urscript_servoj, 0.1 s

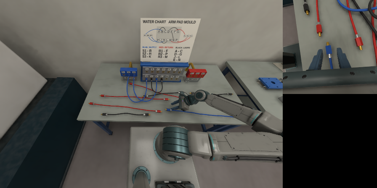R joints 101 72 74 136 -53 47 -67, 342 -99 871, 11 56 -82, 98 -18 0, 34. Torso joints 537. Base. Head 0 55. Camera -4 149 1538, 57 0 -82, 0 -100 0
servoj([1.7601, 1.2649, 1.2941, 2.3752, -0.9336, 0.8153, -1.1698])
rq_move(176)
set_torso([0.537])
set_base([0.000, 0.000, 0.0000])
set_head([-0.0014, 0.9613])

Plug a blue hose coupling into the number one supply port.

servoj([1.7580, 1.2718, 1.2807, 2.3745, -0.9427, 0.8247, -1.1894])
set_head([-0.0014, 0.9600])
